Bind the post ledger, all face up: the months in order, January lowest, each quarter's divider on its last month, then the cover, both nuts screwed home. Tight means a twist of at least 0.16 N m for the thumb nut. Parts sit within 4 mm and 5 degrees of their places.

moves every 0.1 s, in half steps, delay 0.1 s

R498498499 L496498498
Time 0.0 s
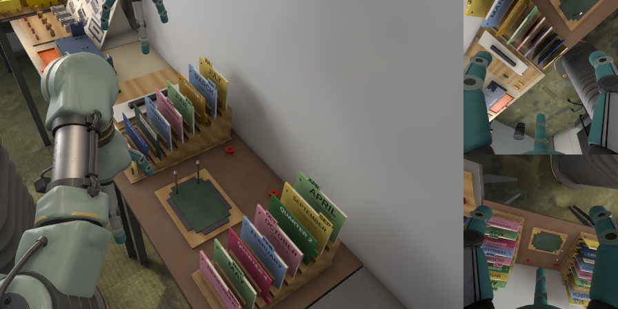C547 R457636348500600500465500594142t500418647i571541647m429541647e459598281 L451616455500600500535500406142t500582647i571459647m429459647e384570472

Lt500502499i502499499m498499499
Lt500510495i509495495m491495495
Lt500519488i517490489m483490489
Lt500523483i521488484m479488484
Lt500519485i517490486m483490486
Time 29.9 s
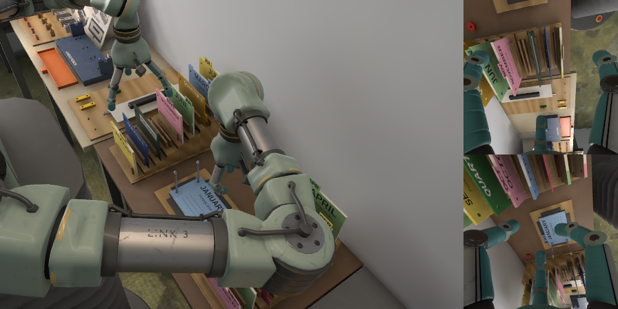C547 R512658378505600505404504526053t500458647i526515646m472516647e524605306 L447654447500600500443500418142t500585645i573458645m427458645e384607477

R565514414501524498500t500512500i496498500m505497500
R552536427501518498500t500512500m504498500
R538546445501514498500t500506498i490494497m510494496
R523546467t500503500i499499500m502499500
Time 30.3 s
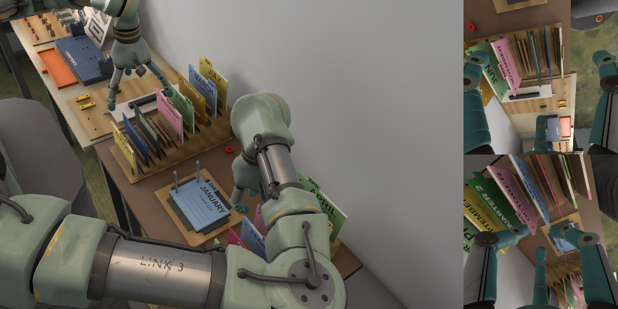C547 R523659364506600505408504539033t500473647i520512647m479512647e524605292 L447654447500600500443500418142t500585645i573458645m427458645e384607477

R511538483t500506498i493496497m507496497
R504524493t500514495i487492493m514492493 L498498499
Rt500501500i501500500m499500500
Rt500496502i507504503m493504503
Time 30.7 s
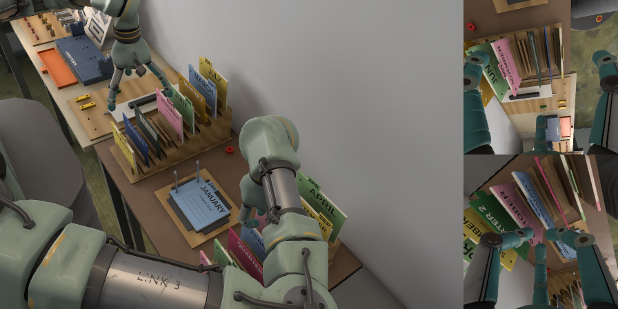C547 R526666360507600505409504542014t500482644i512507643m488507644e523609287 L447654447500600500443500418142t500585645i573458645m427458645e384607477

hold
hold
hold
hold
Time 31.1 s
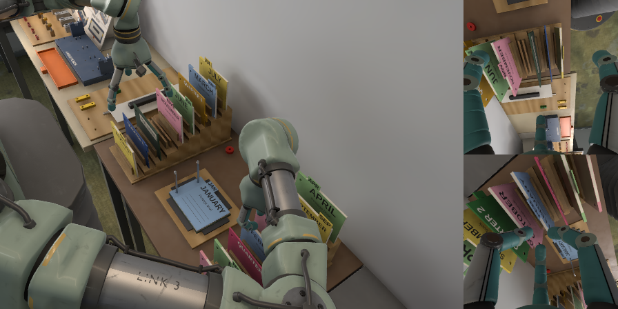C547 R526667360507600505410504542026t500478646i518510646m482510646e523610287 L447654447500600500443500418142t500585645i573458645m427458645e384607477

hold
hold
R497498501
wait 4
R498512499
R498528499
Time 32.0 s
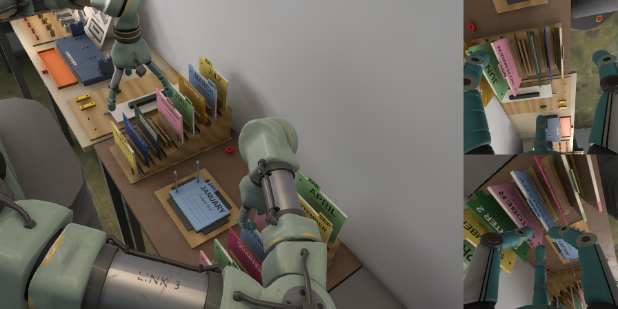C547 R526667361507600505409504542027t500478646i519510646m481510646e523610287 L447654447500600500443500418142t500585645i573458645m427458645e384607477

R498546499
R498556499
R498554499
R498548499501498498500
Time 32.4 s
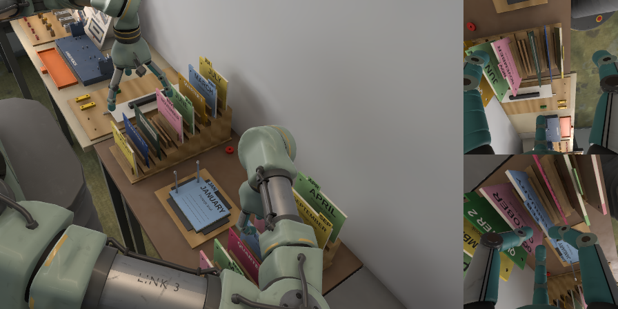C547 R526672361507600505409504542027t500478646i519510646m481510646e522613287 L447654447500600500443500418142t500585645i573458645m427458645e384607477

R498538499
R498528499
hold
R498506499
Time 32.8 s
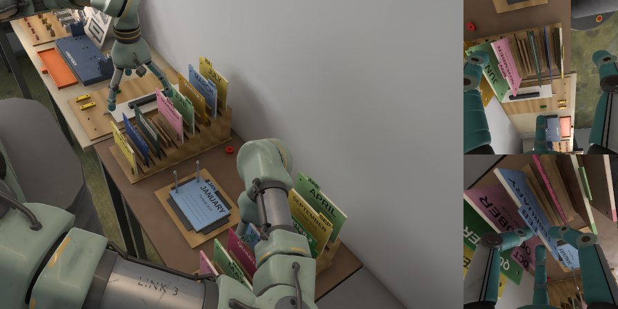C547 R526679361507600505409505542027t500478646i519510646m481510646e520618287 L447654447500600500443500418142t500585645i573458645m427458645e384607477

hold
hold
hold
Rt500505500i496498500m504498500 L499498497
hold
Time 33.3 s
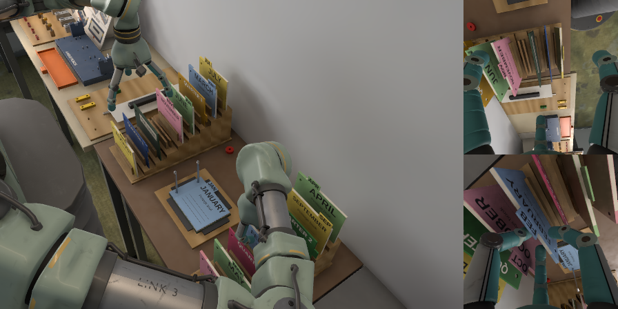C547 R526680361508600505409505542027t500478646i519510646m481510646e520618287 L447654447500600500443500418142t500585645i573458645m427458645e384607477

Ri496498500m504498500 L500498496
Rt500505500i496498500m504498500 L502498496
Ri496498500m504498500 L502496496
Rt500505500i496498500m504498500 L502496496
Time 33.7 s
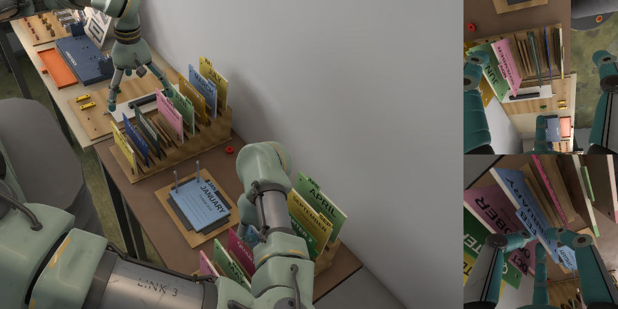C547 R526680361508600505409505542017t500484646i514508646m486508647e520618287 L447654447500600500443500418142t500585645i573458645m427458645e385607477

Rt500505500i496498500m504497500 L500496496
Rt500505500i498499500m505497500 L500498496
Rt500499500i500500499m505497500 L500498496
Ri500500499m505497499 L502498496
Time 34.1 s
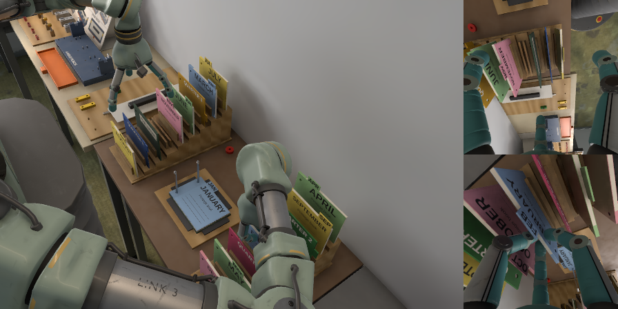C547 R526680361508600505409505542008t500489647i512507647m490505647e520618287 L448654446500600500443500417142t500585645i573458645m427458645e385607477

Rm506497499 L502498496
Rt500512495i486492493m513494492 L503498495
R498494499t500522489i475486483m523488482
R498486499t500526483i467482474m529484472 L501496494
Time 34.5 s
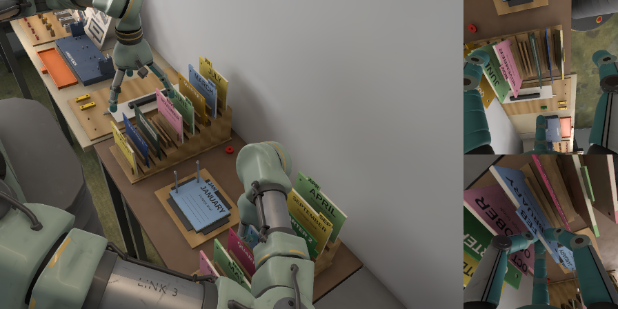C547 R526680361508600505409505542003t500491646i512506646m494502646e520618287 L448654446500600500444500417142t500585645i573458645m427458645e386607477

R497464501t500523484 L501496494500502500500
R494438504i469482475m528485474 L502496492501502498500
R488402516 L507494486502508492500
R477374529e524428537 L515492478502514483500
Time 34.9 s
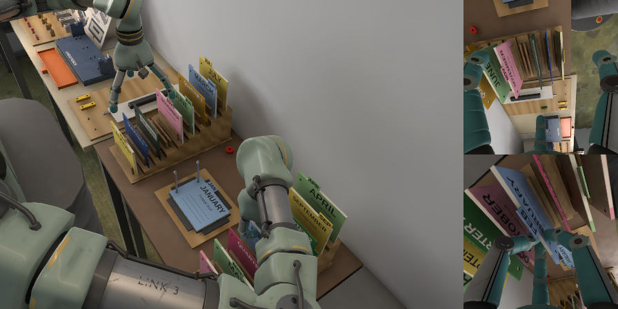C547 R526675361507600505409505542000t500493645i511506646m495502645e521616287 L449654445500600501443501418142t500585645i573458645m427458645e387607476

R464356549501504503500e526416560 L529488461503524472500
R456358565501510507500 L541484444503532462500
R452384583504522515500t500522485 L552480432506540452500e518562478
R454418593505534525500 L557478426508544448500e518574473
